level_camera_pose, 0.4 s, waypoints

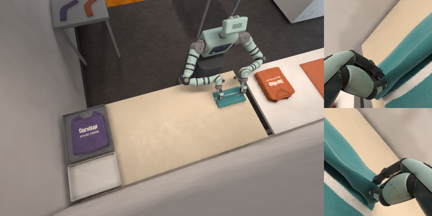R 602 1382 614, 7 98 -20, 32 -21 -92, 0, tips 15 37 103, 19 49 105, 2 44 103. L 829 1381 684, 5 98 -20, -26 21 94, 0, tips 14 -36 102, 19 -48 105, 5 -49 104. Base. Camera 1430, 2 94 34, 100 -3 0
R650845404507598480532479408000t500500500i500500500m500500500 L707845421505598480474521594000t500500500i500500500m500500500 B500500500

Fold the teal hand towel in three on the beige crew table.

R650847406t503528483i496477488m502492496 L707847423t503474485i498520490m500510495
